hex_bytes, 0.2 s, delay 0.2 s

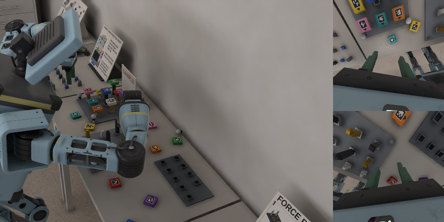R -88 992 1270, -1 100 0, 96 1 -30, 48. L -407 906 1627, 0 100 0, -3 0 -100, 58. Base. Camera 1114, 3 55 84, 100 -6 0

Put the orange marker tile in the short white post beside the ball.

90C8CC8287F77E663B864800800800800800800780800800800
